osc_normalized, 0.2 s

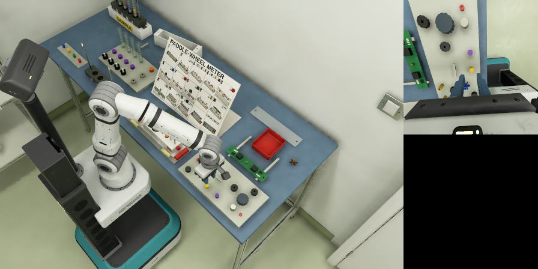R 270 -370 92, 0 0 -100, -100 0 0, 28. Base. Camera -207 -819 1356, 39 40 -83, 72 -69 0

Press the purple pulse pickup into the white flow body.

[-0.013, -0.183, -0.134, 0.000, 0.000, 0.000, 0.50, 0.000, 0.000, 0.000]
